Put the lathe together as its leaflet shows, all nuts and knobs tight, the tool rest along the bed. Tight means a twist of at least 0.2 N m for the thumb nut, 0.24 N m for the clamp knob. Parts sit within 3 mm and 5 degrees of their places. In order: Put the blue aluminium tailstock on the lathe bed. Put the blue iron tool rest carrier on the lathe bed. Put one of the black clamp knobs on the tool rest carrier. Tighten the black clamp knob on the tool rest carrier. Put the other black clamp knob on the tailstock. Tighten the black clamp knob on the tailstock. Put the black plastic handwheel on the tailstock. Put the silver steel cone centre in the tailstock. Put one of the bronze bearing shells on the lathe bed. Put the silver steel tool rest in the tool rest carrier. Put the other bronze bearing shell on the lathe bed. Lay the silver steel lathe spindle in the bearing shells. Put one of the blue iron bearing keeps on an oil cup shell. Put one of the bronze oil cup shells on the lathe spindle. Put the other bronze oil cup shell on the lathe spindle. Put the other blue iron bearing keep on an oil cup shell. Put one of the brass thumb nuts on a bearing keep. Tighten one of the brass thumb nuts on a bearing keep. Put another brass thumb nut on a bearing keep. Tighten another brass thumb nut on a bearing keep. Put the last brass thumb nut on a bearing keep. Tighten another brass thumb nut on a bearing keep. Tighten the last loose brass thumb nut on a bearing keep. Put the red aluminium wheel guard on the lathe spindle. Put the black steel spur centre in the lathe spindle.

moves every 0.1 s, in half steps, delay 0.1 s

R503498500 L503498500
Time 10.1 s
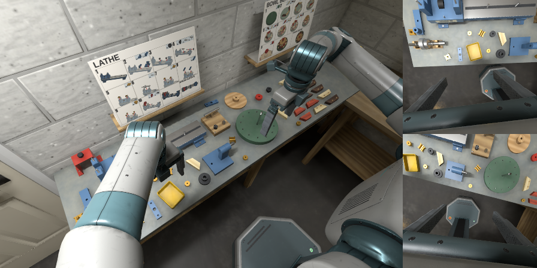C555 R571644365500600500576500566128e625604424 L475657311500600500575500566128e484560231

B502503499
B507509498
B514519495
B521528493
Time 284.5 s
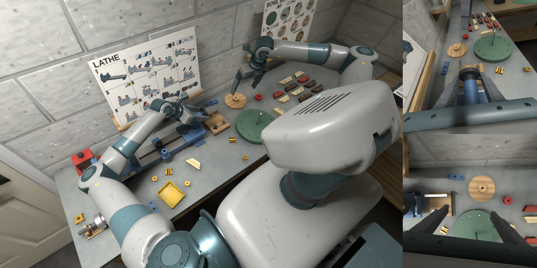C555 R557682449488598517590504543116e647615413 L508694418563564545558500418056e423659314

L501496498
hold
L504496498
hold
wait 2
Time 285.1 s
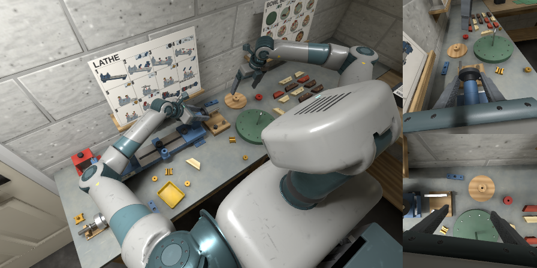C555 R557682449488598517590504543116e647615413 L508694418563564545558500418056e424659314

hold
L503496500
L509496502
L515498507
L519498508
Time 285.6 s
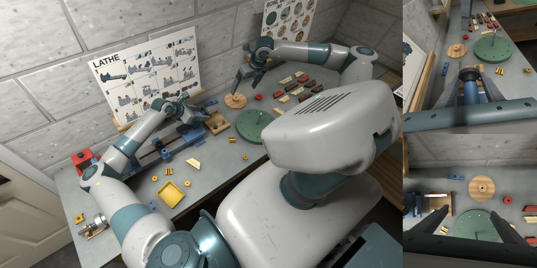C555 R557682449488598517590504543116e647615413 L509694419563564545558500418056e424659315

L522498511
L521498510
L518496507
L512496505
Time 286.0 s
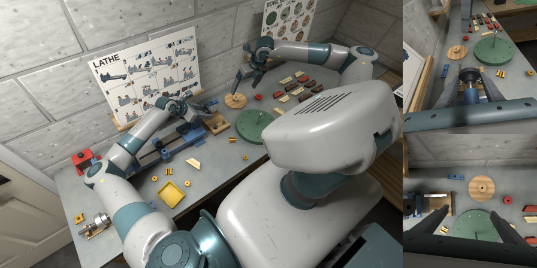C555 R558682449488598517590504543116e647615413 L512694421563564545558500418056e426660317

L507496501
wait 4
L500498497
hold
L501498498
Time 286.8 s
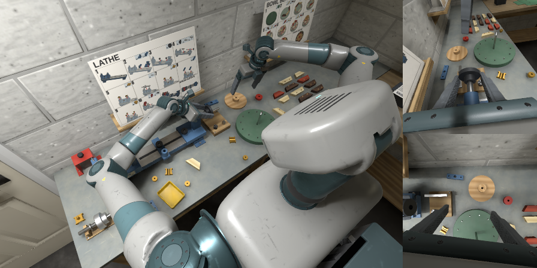C555 R557682449488598517590504543116e647615413 L514694422563564545558500418056e428660319

hold
hold
L500498497
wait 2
L498498496
L497498495
L494498492
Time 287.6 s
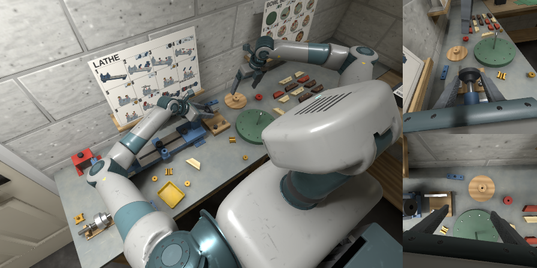C555 R557682449488598517590504543116e647615413 L514694422563564545558500418056e428660319

L491496489
L489496488
L488496490
L489496488
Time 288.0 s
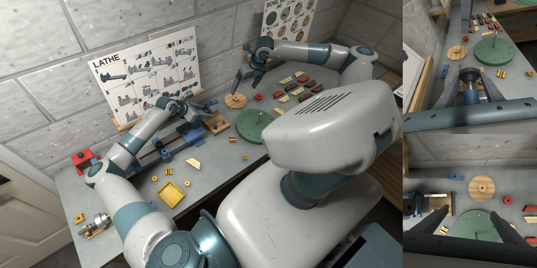C555 R557682449488598517590504543116e647615413 L512694421563564545558500418056e427660318

L488498490
L488498490
L486496488
L486496488
